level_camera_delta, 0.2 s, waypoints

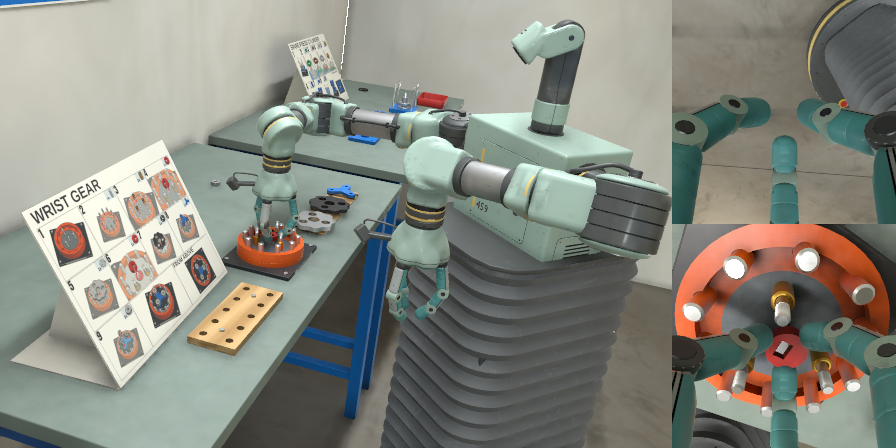R -76 619 1366, 0 100 1, 30 -1 95, 22, tips 0 -17 146, 17 10 146, -17 10 145. L 173 536 946, 0 100 0, -32 0 95, 21, tips 0 18 146, 16 -9 147, -16 -9 147. Base. Camera 676, 4 39 92, 99 -11 0

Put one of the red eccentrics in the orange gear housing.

R500506499500500500486t500512495i485491492m515492493 L500500500500500500499t500500500i500500500m499500500 B500500500
